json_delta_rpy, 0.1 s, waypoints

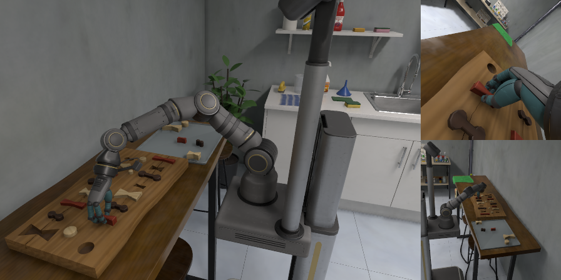R 442 369 50, -3 2 -100, 6 100 2, 7, tips 13 28 104, 20 47 105, 5 48 105. Base. Camera -6 864 580, 25 -87 -43, -96 -28 1

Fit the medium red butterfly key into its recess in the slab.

{"arm": {"position": {"x": 0.4, "y": 0.5, "z": 3.9}, "grip": 0.11, "thumb": {"thumb_x": 0.0, "thumb_y": -1.5, "thumb_z": 0.0}, "index": {"index_x": 0.1, "index_y": 0.8, "index_z": 0.0}, "middle": {"middle_x": -0.1, "middle_y": 0.8, "middle_z": 0.0}}, "base": {"forward": 0.0, "left": 1.1, "turn_left": 0.0}}
